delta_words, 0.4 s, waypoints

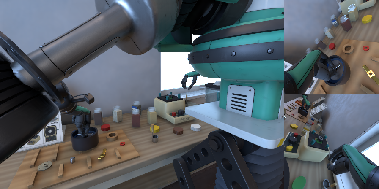R 305 193 942, -26 96 2, -96 -26 6, 10, tips 15 35 124, 21 59 125, 4 60 125, -12 60 122, -27 62 109. L -244 281 519, 0 100 0, -13 0 -99, 4, tips 15 -34 124, 16 -60 125, 7 -44 67, -10 -42 60, -21 -40 54. Base. Camera 343, -1 24 97, 100 3 0

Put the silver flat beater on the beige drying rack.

R open 1t500500500i500500500m500500500r500500500l500500500 L left 1 up 7 away 1 close 4t500497499i500503500m499500501r500500500l500500500 B500500500
